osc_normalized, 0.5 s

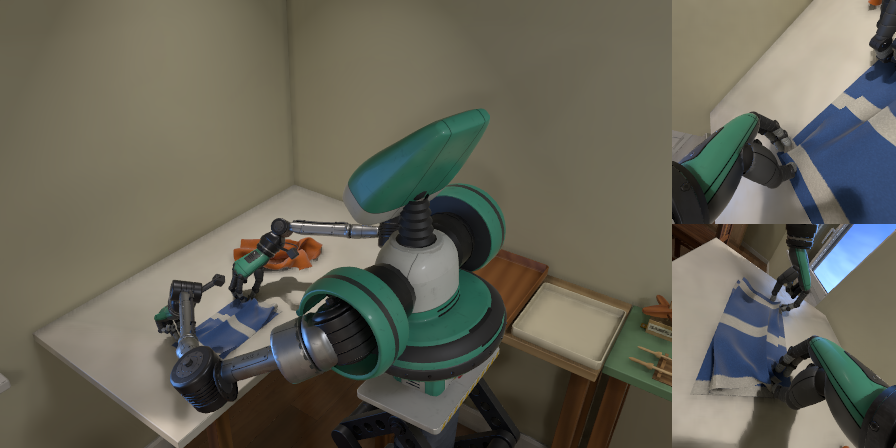R 603 -69 22, 6 15 -99, 33 93 16, 18, tips 15 30 124, 24 63 126, 7 63 125, -10 40 66, -21 39 59. L 609 158 24, -9 1 -100, -99 14 9, 25, tips 15 -27 124, 23 -67 125, 6 -67 126, -10 -40 66, -21 -39 60. Base. Camera -424 848 1072, 52 -68 -51, -79 -61 0

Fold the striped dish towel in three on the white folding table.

[0.000, 0.000, 0.000, 0.000, 0.000, 0.000, 1.00, 0.001, 0.056, 0.000, 0.000, -0.072, 0.004, 0.000, -0.063, 0.005, 0.000, 0.000, 0.000, 0.000, 0.000, 0.000, 0.000, 0.000, 0.000, 0.000, 0.000, 0.000, 0.83, 0.000, -0.051, -0.002, 0.000, 0.043, 0.001, 0.000, 0.068, 0.000, 0.000, 0.000, 0.000, 0.000, 0.000, 0.000, 0.000, 0.000, 0.000]
